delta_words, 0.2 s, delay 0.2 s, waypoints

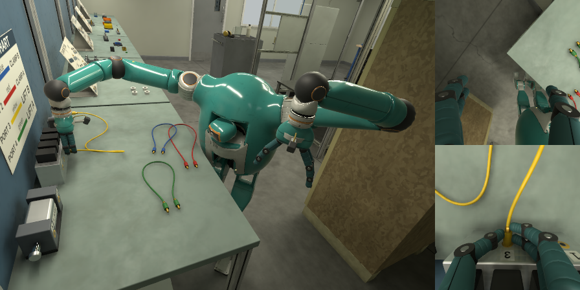R -499 571 767, 0 100 0, 47 0 -88, 8, tips 0 -13 145, 12 11 146, -12 13 147. L 229 385 516, 0 100 0, -90 0 43, 126, tips 0 75 145, 12 -74 147, -12 -74 147. Base. Camera 629, 7 53 84, 99 -12 0

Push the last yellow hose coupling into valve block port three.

R right 2 away 1 tipaway 1 cw 1 close 1t500496500i500506500m500504499 L left 1 up 1 tipaway 0 B500500500
